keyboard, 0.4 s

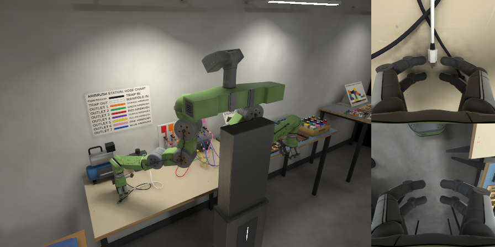R 656 787 1260, 0 100 0, -41 0 91, 25, tips 18 -21 131, 18 21 130, -18 21 131, -18 -21 131. L -442 984 1156, 0 100 0, 49 0 -87, 25, tips 19 20 130, 18 -21 130, -18 -20 130, -18 20 130. Base. Camera 982, -1 39 92, 100 3 0

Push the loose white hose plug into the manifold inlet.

R> x1 L> d23 f1 w12 x1 thumb 0 -1 1
